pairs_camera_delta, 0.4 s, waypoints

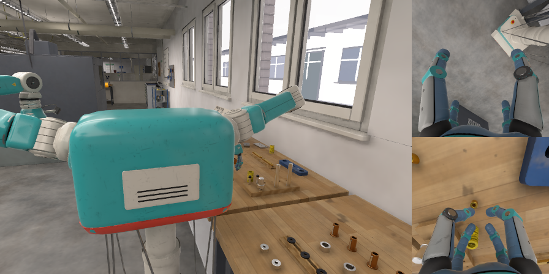R 141 153 1208, -1 97 25, 70 -17 69, 31, tips 0 -23 123, 22 0 123, 0 22 123, -22 0 123. L -613 20 866, -1 97 26, 96 -7 28, 126, tips 0 73 123, 73 0 123, 0 -73 123, -73 0 123. Base. Camera 529, 1 -97 -26

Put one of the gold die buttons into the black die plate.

R: position x=+9 y=+12 z=-14 rotation rx=+0.0 ry=-0.5 rz=-0.1 grip=+1 thumb thumb_x=+0 thumb_y=+0 thumb_z=+0 index index_x=+1 index_y=+0 index_z=+0 middle middle_x=+0 middle_y=+1 middle_z=+0 ring ring_x=-1 ring_y=+0 ring_z=+0 | L: position x=+0 y=+0 z=+0 | base forward=+0 left=+0 turn_left=+0.0
